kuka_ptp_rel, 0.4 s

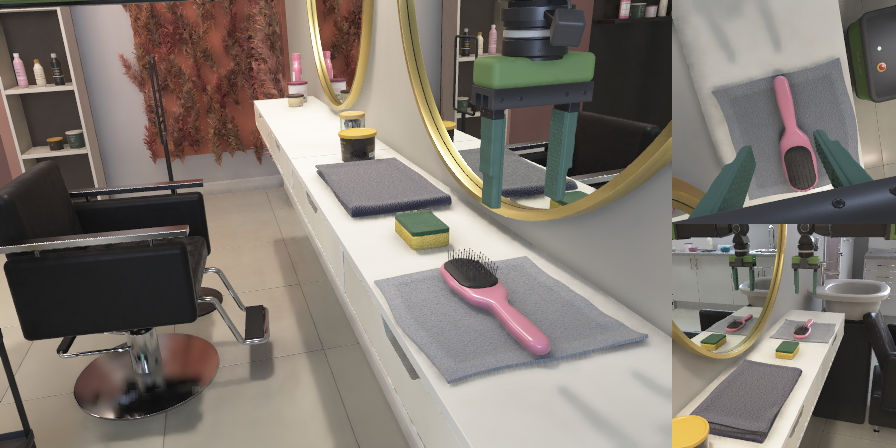R joints -5 180 0 -90 -85, 747 62 168, 0 0 -100, -100 0 0, 65. Torso joints 824. Camera 429 -452 358, 19 91 -36, 97 -22 -5

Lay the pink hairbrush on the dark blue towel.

SET_torso({t1 -40.2})
